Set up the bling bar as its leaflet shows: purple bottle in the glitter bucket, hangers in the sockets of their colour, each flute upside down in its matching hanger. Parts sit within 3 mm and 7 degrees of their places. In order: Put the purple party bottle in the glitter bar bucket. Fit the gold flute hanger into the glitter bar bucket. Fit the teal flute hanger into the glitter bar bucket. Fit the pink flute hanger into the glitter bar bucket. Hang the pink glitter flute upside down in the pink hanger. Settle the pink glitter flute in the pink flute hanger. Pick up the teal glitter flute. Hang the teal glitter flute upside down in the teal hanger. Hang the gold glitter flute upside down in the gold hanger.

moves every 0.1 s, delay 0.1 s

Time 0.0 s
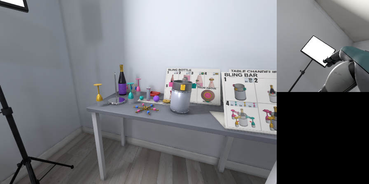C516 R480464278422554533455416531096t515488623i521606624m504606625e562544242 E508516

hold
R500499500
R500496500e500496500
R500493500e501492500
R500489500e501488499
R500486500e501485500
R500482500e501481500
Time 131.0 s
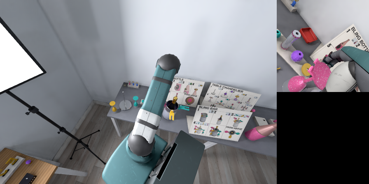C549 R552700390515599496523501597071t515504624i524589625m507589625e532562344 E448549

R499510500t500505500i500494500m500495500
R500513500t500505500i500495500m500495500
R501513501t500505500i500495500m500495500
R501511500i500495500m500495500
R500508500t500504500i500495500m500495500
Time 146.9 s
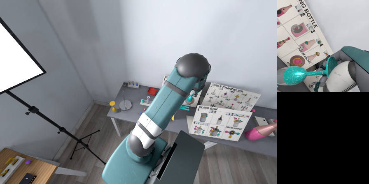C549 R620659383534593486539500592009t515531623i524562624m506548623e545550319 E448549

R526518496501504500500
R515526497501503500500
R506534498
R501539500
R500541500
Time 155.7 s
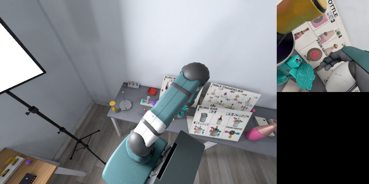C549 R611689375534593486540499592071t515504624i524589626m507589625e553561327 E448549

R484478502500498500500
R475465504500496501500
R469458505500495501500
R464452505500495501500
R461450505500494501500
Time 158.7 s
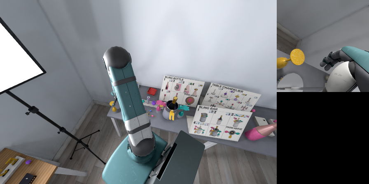C549 R451685394521595523425501566071t515504624i524589626m507589625e478552335 E448549

R469529507500496501500
R474524506500496501500
R479518504
R487510502500498501500
hold
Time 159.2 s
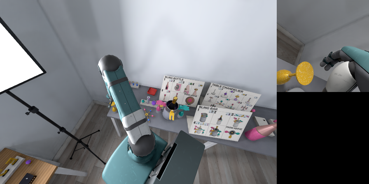C549 R439696397519595524422500562071t515504624i524589626m507589625e470563342 E448549

hold
hold
R500501500500500500500
R500502500
R499509501
R498517502
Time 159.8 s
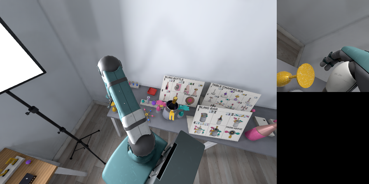C549 R439697397519595524421500562071t515504624i524589626m507589625e469564343 E448549

R497522502
R498522501
R499519500
R500515499
R500509500
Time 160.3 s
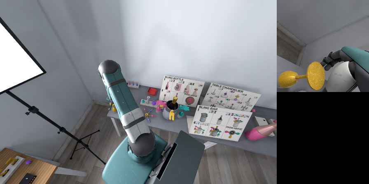C549 R438707398519595524421500562071t515504624i524589626m507589625e466572347 E448549

hold
hold
hold
R500505500t500506500i500496500m500495500
R501511500
R501514500t500506500i500496500m500495500
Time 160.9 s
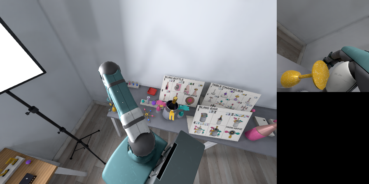C549 R438710398519595524421500562066t515506624i524587626m507587625e466575349 E448549

R500513500t500505500i500496500m500495500
R499510500t500505500i500496500m500495500
R500508500t500504500i500496500m500495500
R500505500t500504500i500495500m500495500
R500504500t500504500i500495500m500495500
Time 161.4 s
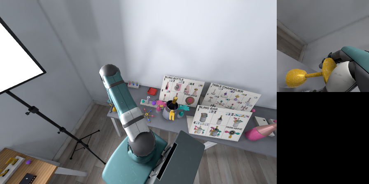C549 R438715398519595524421500562052t515514624i523581626m507580625e465579351 E448549

R500501500t500504500i500495500m500495500
Rt500504500i500495500m500495500
Rt500504500i500495500m500495500
Rt500504500i500495500m500495500
Rt500504500i500494500m500495500
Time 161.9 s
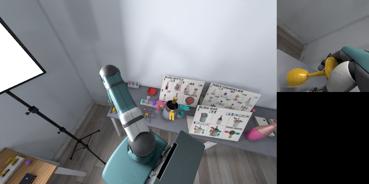C549 R438716398519595524421500562038t515519624i523573626m507572625e465580351 E448549

Rt500504500i500494500m500495500
Rt500504500i500494500m500495500
Rt500504500i500494500m500495500
Rt500499500i500501500m500495500
Ri500502500m500495500
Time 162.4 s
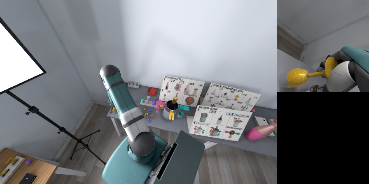C549 R438716398519595524421500562026t516524624i524565626m507564625e465580351 E448549

Rm500495500
Rm500495500
Rm500495500
Rm500495500
Rm500495500
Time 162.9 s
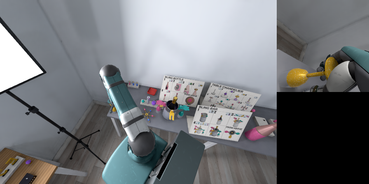C549 R438716398519595524421500562025t515522624i524568626m507556625e465580351 E448549

Rm500495500
Rt500505499i500497499m500500499
Rt500509499i500495499m500499499
Rt501513498i499493499m499498498
Ri499495499
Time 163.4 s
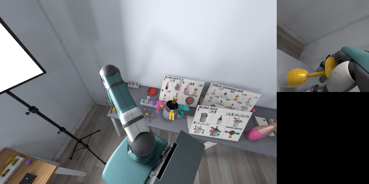C549 R438716398519595524421500562017t515527624i524565625m507553624e465580351 E448549

Rt500508498i499494498m500495498
Ri500494499
hold
Rm500499500
hold
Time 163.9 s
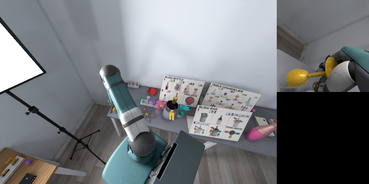C549 R438716398519595524421500562008t515532622i524561625m506549623e465580351 E448549

R500498500
R500488500
R501476501
R501466508500501500500
R501462518
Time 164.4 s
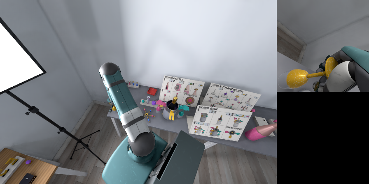C549 R439708399519595524422500562009t515532622i524561625m506549623e467573348 E448549

R502463532500503500500
R504464544500504500500
R507466549501505499500
R509468547501504499500
R509472542501504499500
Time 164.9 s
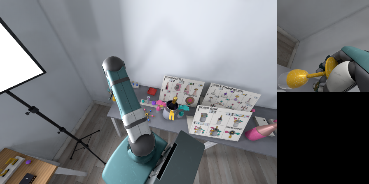C549 R441690420522595524426500567009t515532622i524561625m506549623e474565346 E448549

R509474537501504500500
R509478532501503500500
R508482526501502500500
R505490515
R502496506500501500500
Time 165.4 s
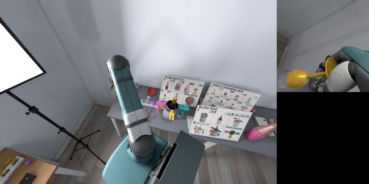C549 R445680434523594524429500570009t515532622i524561625m506549623e478565347 E448549

hold
R501500500
hold
hold
B498500502
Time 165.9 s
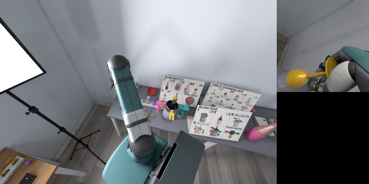C549 R445680435523594523429500571009t515532622i524561625m506549623e478565348 E448549

B492500506
B483500512
B474500519
B465499526
R500499499 B457499532
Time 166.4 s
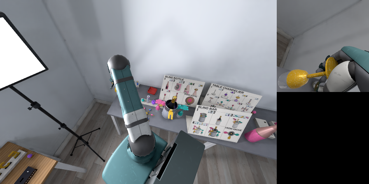C549 R445680434523594523430500571009t515532622i524561625m506549623e478565347 E448549

R499499499t501504500m499498499 B450498537
R500499499 B443498541
B437497545
B433497548
R500499499500499500500 B430497551
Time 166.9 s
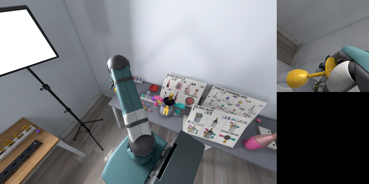C549 R445680434523594523429500571009t515530623i524561625m505548623e478565348 E448549

B427496552
B425496554
Rt501506499m501500500 B425496553
B427497551
B429497551
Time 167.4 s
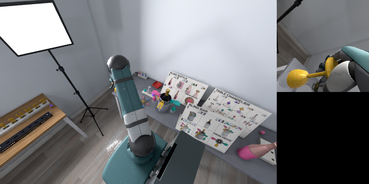C549 R445679434523594524429500570010t516530623i524561625m506549623e478565348 E448549

B433497549
B437497546
B443497541
R500501501 B449498536
B457498530
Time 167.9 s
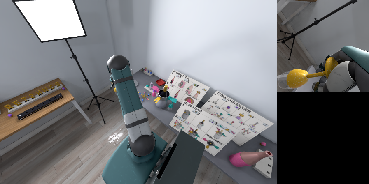C548 R444679435523594524429500570010t516530623i524561625m507549623e477565348 E448549

B464499524
B473499519
R501500501 B483499512
B492499507
R499501502 B494499502
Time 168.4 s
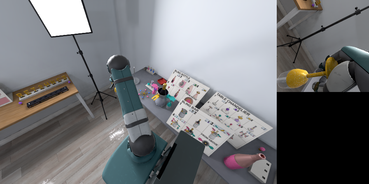C549 R445679435523594524429500570010t516530623i524561625m507549623e477565348 E448549

B489499501
R501500499500500500500 B478499501
R502498498 B467499499
B457500497
B450500496
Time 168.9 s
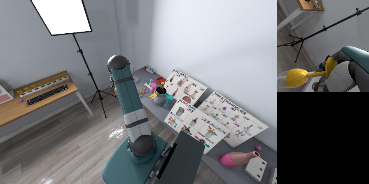C549 R445680435524594523429500570010t516530623i524561625m507549623e478565348 E448549

B443500497
B436500498
B431500497
B428500498
B428500498
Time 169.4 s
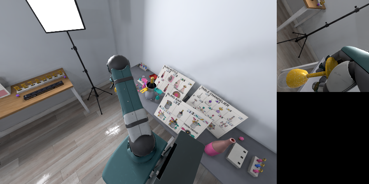C549 R445680435524594524429500570010t516530623i524561625m507549623e478565348 E448549

B428501498
B430501498
B433501500
B438500501
B444500501
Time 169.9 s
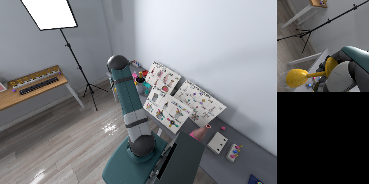C549 R445680435523594524429500570010t516530623i524561625m507549623e477565348 E448549

B452500500
B461501500
B470501500
B481500501
B491500502
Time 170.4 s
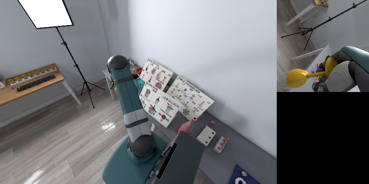C549 R445679435523594524429500570010t516530623i524561625m507549623e477565348 E448549

hold
hold
Rt499506499
hold
hold
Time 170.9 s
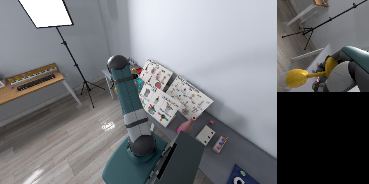C549 R445680435524594524429500570010t515531623i524561625m507549623e478565348 E448549

hold
R510497502500502500500
R522493503500504500500
R534490503501506501500t502505499i499496498
R541489503501508501500
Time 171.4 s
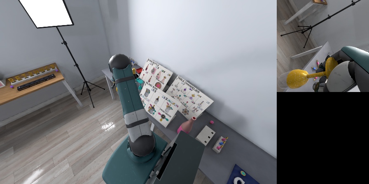C549 R453678435524594523433499574009t515531623i524561624m507549623e481563347 E448549

R545487502500508500500
R544486502500508500500
R540487501500507500500
R534489500501506500500
R528491499500505500500
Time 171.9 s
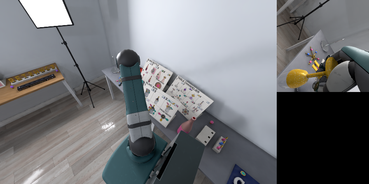C549 R473671436526594520443498582008t516531623i523560623m507549623e490557344 E448549

R523492499500505500500
R515496500
hold
hold
hold
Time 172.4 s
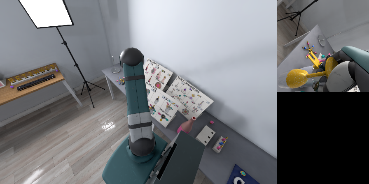C549 R479669435527594519446498584008t516531623i523560623m507549623e493555343 E448549

R491508502500498500500t499504500
R481518505500497500500
R470530510500495500500
R464537516501494499500
R462541523501494499500t501506499i500499501
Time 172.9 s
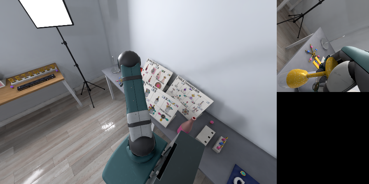C549 R469680440526594521441498581009t515530623i523560623m507549623e488564350 E448549

R463541529501495500500
R468537535501496500500
R475532537501497500500i499496499
R485529532
R494527524501500500500
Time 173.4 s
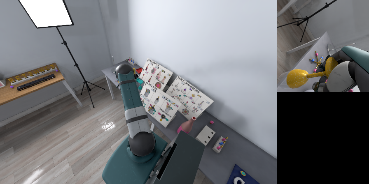C549 R455698456525594523436499577010t515531623i524561624m507549623e481589361 E448549

R505522518501502500500
R512516515501503500500
R514509512501503500500
R511504510501502500500
R507501506
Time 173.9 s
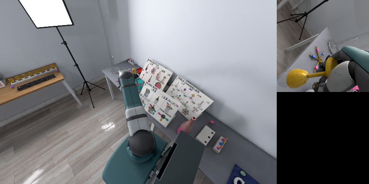C549 R460706464526594522439498579010t515531623i523561624m507549623e483601365 E448549

hold
hold
hold
R501499501
R502499502500501500500
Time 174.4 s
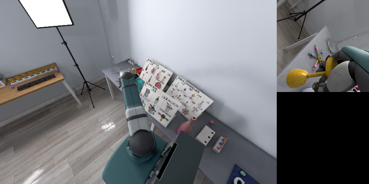C549 R461706465526594523439498579010t515531623i523561624m507549623e483601365 E448549

R504500503
R504501503500501500500
R504501503
R504500504500501500500
R505500504
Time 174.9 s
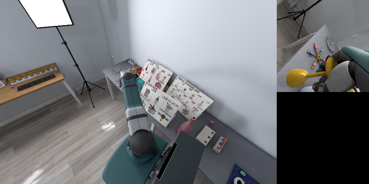C549 R462706466526594522440498580010t515531623i523561624m507549623e484603365 E448549

R505499504500501500500
R505500504500501500500
R505500504
R505500504500501500500
R504500503
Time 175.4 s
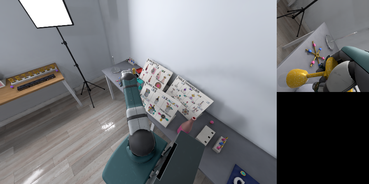C549 R465706468527594522442498581010t515531623i523561624m507549623e486604366 E448549

R504500503500501500500
R504500503
R504500504
R505500504500501500500
R505500504
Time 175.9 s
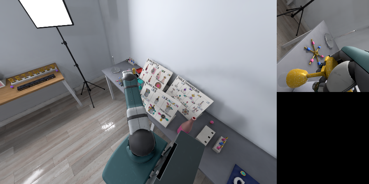C549 R467707470527594521443498582010t515531623i523561624m507549623e487606366 E448549

R505500504
R504501502500501500500
R502502501
R501502501
R500502501
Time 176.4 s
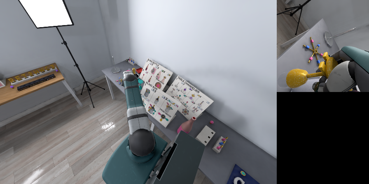C549 R469707471527594521444498583010t515531623i523561624m507549623e487608367 E448549

R500501500
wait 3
R500499500
R500498500
R499498500
hold
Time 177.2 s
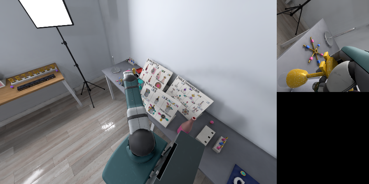C549 R469707471527594521444498583010t515531623i523561624m507549623e487608367 E448549

R499500501
R499501501
R499502500
hold
hold
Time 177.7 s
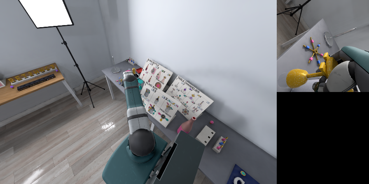C549 R468708472527594521444498583010t515531623i523561624m507549623e487609367 E448549

R500500500t501504499i500497499
Rt500501500i500499500
R500499500t500499500i500501500m500501500
R500498500t500497500i500504500m500504500
Rt500496500i500505500m500506500
R500497500t500483501i500517501m501529502
R501492500t501470500i501532500m500532502
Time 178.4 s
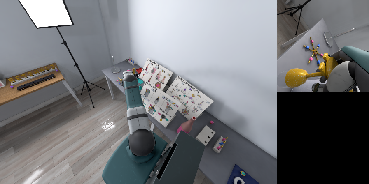C549 R468707472527594521444498583019t515526623i524566624m507554623e487608367 E448549

R501485500t500475500i500525500m500530501
R500475499t500490500i500511500m499516500
R499468498i499499500
R499464498500500500500t500503500
R500464499t500502500i500498500
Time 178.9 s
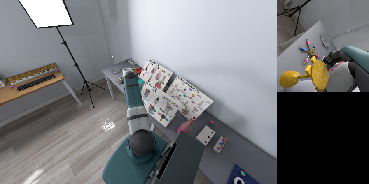C549 R468696471527594521444498582073t515502624i524591625m506589625e487597365 E448549

R501465500
R502468500
R501472501
R501478501
R500487501
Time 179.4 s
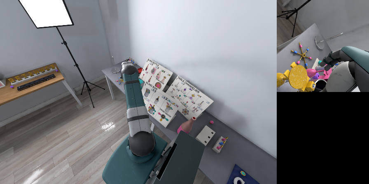C549 R468680471527594521444498583071t515504624i524590625m506589625e488587362 E448549

hold
hold
hold
hold
hold
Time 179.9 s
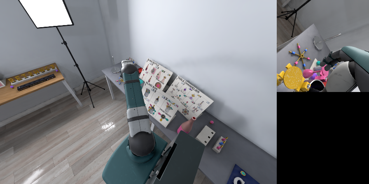C549 R468678471527594521444498583071t515504624i524590625m506589625e488586362 E448549

R501500500
hold
hold
hold
hold
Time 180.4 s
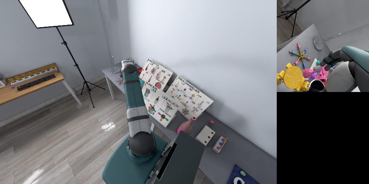C549 R469678471527594521444498583071t515504624i524590625m506589625e488586362 E448549

done
